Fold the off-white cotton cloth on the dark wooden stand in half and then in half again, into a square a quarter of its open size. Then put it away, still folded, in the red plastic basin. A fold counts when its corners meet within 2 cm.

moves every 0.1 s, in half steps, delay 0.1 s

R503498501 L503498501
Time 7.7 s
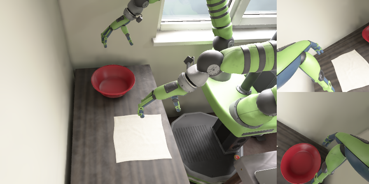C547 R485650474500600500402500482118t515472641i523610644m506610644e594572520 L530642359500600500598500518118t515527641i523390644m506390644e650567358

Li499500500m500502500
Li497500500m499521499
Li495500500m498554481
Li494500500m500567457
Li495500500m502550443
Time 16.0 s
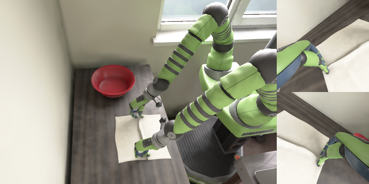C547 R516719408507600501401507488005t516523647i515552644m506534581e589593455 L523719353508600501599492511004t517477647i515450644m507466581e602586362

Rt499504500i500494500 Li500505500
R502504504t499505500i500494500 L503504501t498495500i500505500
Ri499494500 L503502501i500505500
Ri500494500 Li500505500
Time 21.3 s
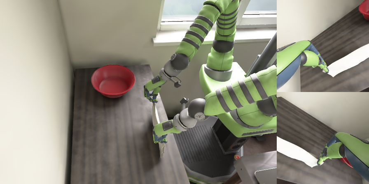C547 R529689410509600501401509488000t516526646i517538643m506535577e599576473 L536689354508600501599492512000t516474647i516460643m506463569e630573354

R437552494 L438552496
R437554494 L436554497
R437556494 L437554494
R438554496 L437554494
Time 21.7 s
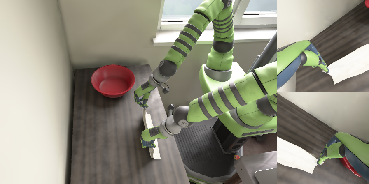C547 R519698409509600501401509488000t516526646i517538643m506535577e593582469 L526698353508600501599492512000t516474647i515460643m506463569e620578354

R439552495 L439552495
R444548495 L445548497
R448546496 L448544496
R451544497e455548486 L451542497
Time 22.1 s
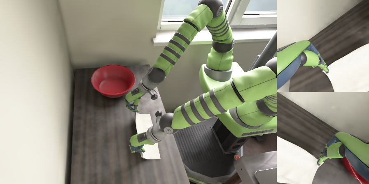C547 R509707408509600501401509488000t516526646i517538643m506535577e584590464 L515707352508600502599492512000t516474647i516460643m506463569e607586354

R451542497e457548490 L453542496
R454538498e459546491 L455538497
R460532497e466542492 L460532497
R476522499e478530494 L473520498
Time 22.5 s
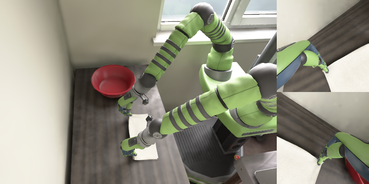C547 R499716407509600501401509488000t516526646i517538643m506535577e576600462 L506716351508600501599492511000t516474647i516460643m506463569e597595353

Re488516496
hold
hold
R501498502
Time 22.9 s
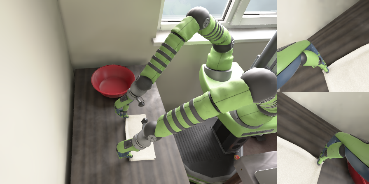C547 R497718406509600501401509488000t516526646i517538643m506535577e575601461 L503718351508600501599492512000t516474647i516460643m506463569e596596353

hold
Rm500500497 Lt500480499
Rt500513500i500494495m500499498 Lt499487500i501506496m500502501
Rt499503500i499510499m500499501 Lt499497500i500491499m500502504
Rt499497500i498519501m500499504 Lt499503500i499482501m500503509
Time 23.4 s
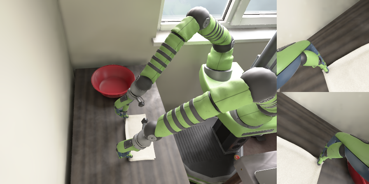C547 R497718406509600501401509488000t515527647i516539642m506535577e575602461 L503718351508600501599492512000t516473647i515458643m506464570e596596353

Ri499518502 Lt498505500i499483501m500502506
Li500489502m500500505
Lm500500503
hold
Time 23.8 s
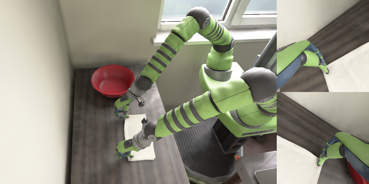C547 R497718406509600501401509488008t516523647i515558644m506534581e575602461 L503718351508600501599492512009t516477647i515440644m506465576e596596353

R501492502 L501492502i500501500
R498470501500496500500 L498470501500504500500m501500503
R496446502500490500500 L494446502500510500500
R506432498501480502500 L492432508500520500500
R516436496500472500500 L494436511500530500500m500500503
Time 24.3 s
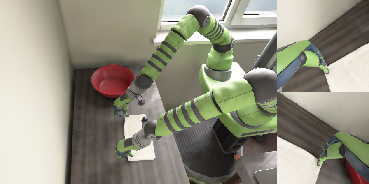C547 R496712406509600501402509485008t516523647i515559644m506534581e575598465 L502712351508600501599492508009t516477647i515441644m506466576e599595349

R523454493500464500500 L498454512500538500500t499500499m500500504
R522474495500458500500 L500472511500542500500
R524488496500456500500 L502486510500544500500
R526494495499454498500t500499499 L503494512500546500500m500500503e513554432
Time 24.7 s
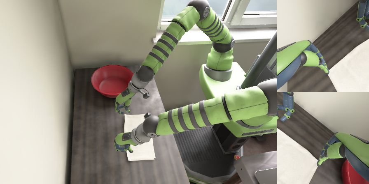C547 R499705405508600504407508464008t516523647i515559644m506534581e573595473 L502705352508600499599492486008t517477647i515441644m506466578e604599338

R528496495497454499500m500500501 L503498512503546501500t499501499m500500503e508558436
R528498495497454499500 L504498514503546501500m500500503e504558442
R533500495498454501500 L504498514502546499500m500500503e500556452
R533500495500454500500t499498499 L504500516500546500500e496556460
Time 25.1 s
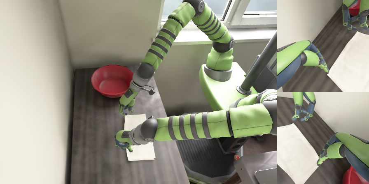C547 R504705404507600505420509440007t516525647i515559644m506534581e569595482 L502705354507600497591492460007t517475647i515441644m506466580e605608329

R534502494500454500500 L504502514500546500500
R534502494499454498500 L504502516500544500500
R534502492499456498500 L504500514502544499500
R534502492499456498500m500499501 L504500516502546499500
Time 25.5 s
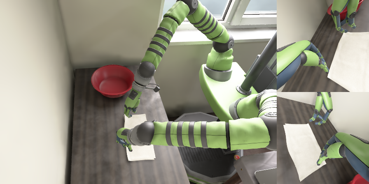C547 R509706403505600507437509423006t517525647i515559644m506534581e565598489 L502706356506600495579492439006t517475647i515441644m506466581e605615324

R532502493499454498500 L505502513500546500500t499503498
R530502494499454498500 L504502516500546500500m500500502
R526502495500454500500m500500501 L504502516500544500500
R526502494498454501500 L504504516500546500500
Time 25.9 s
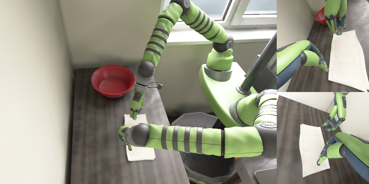C547 R514706401503600508463509407006t517525647i515559644m506534581e557606498 L503706358505600494557492418004t517472646i515441644m506466581e601624322

R528504490497454499500 L504504516500546500500
R528506488497456499500t499497498 L504508520500546500500
R525512483499456498500 L503512527500544500500
R520516476500458500500 L502516530500542500500
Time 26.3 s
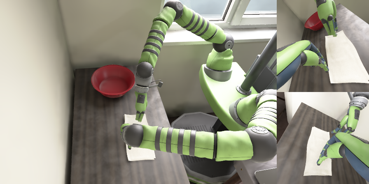C547 R519707399501600508489508401005t517527646i515559644m506534582e552615502 L503707361503600493533492406003t517472646i515441644m506466582e597630323

R514518477500464500500e471564488 L501514528500534500500
R509514481500472500500 L500512522500526500500
L501506513500516500500
L501502508
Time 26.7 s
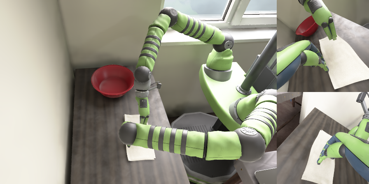C547 R521710396499600508508508401004t517528646i515559644m506534582e548622501 L503710364501600493515492401003t517472646i515441644m506466582e594633325

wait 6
L503498501
hold
hold
hold
